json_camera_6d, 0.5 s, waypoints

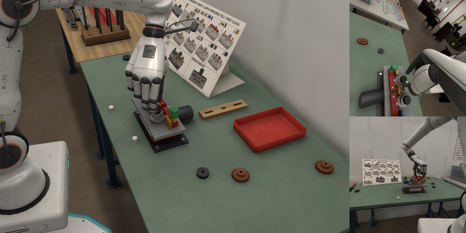R -57 -44 1022, 0 77 64, -21 63 -75, 18, tips 21 38 177, 22 94 178, 9 62 105, -14 57 94, -30 56 84. Base. Camera 755, 0 -77 -64
{"arm": {"position": [-0.057, -0.044, 1.022], "rotation": [0.978, 0.138, -0.157, -0.209, 0.629, -0.749], "gripper": 0.018, "thumb": [0.021, 0.038, 0.177], "index": [0.022, 0.094, 0.178], "middle": [0.009, 0.062, 0.105], "ring": [-0.014, 0.057, 0.094], "little": [-0.030, 0.056, 0.084]}, "base": [0.000, 0.000, 0.000]}

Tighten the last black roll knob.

{"arm": {"position": [-0.057, -0.044, 1.022], "rotation": [0.707, -0.446, 0.548, 0.707, 0.449, -0.546], "gripper": 0.018, "thumb": [0.021, 0.038, 0.177], "index": [0.021, 0.094, 0.178], "middle": [0.009, 0.062, 0.106], "ring": [-0.014, 0.057, 0.093], "little": [-0.030, 0.056, 0.084]}, "base": [0.000, 0.000, 0.000]}
